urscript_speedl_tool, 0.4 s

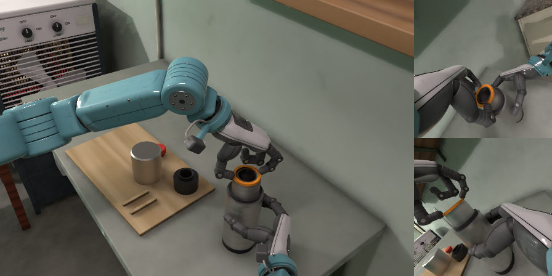R 95 568 508, -64 17 75, 76 -1 65, 64, tips 15 9 124, 21 88 126, 4 88 125. L 91 486 514, 4 100 -2, -98 4 -19, 29, tips 16 -17 107, 16 -77 107, 6 -45 65. Camera 673, 2 61 79, 100 -4 0

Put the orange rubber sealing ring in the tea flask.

speedl(in_tool([0.000, 0.000, 0.000, 0.00, 0.00, 0.00]), a=5) # right
rq_move(123) # right
set_thumb([0.000, 0.000, 0.000]) # right
set_index([0.000, 0.000, 0.000]) # right
set_middle([0.000, 0.000, 0.000]) # right
speedl(in_tool([0.000, 0.000, 0.000, 0.00, 0.00, 0.00]), a=5) # left
rq_move(177) # left
set_thumb([0.000, 0.012, 0.001]) # left
set_index([-0.001, -0.013, 0.002]) # left
set_middle([0.000, 0.000, 0.000]) # left
